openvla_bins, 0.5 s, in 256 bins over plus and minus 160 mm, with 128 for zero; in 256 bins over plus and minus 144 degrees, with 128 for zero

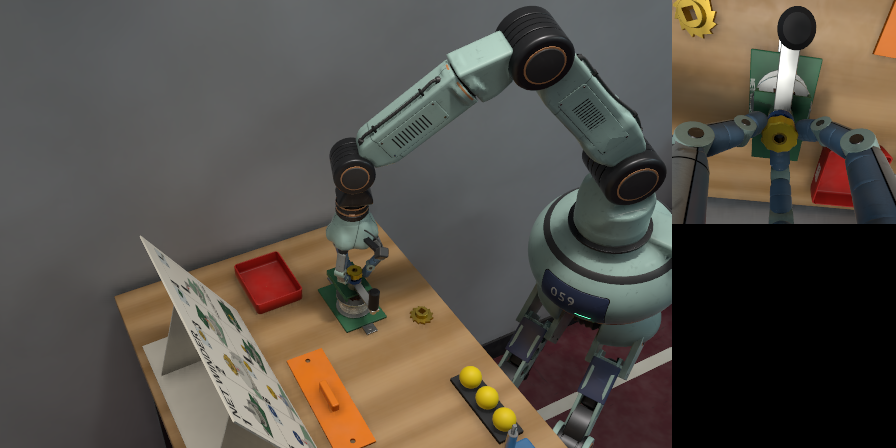R 31 92 1460, 1 76 65, -100 6 -5, 23, tips 0 -24 146, 12 12 146, -16 5 146. Base. Camera 1118, 0 -76 -65

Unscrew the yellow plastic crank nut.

129 129 126 128 108 111 14 128 128 128 129 125 128 129 129 129 128 128 128
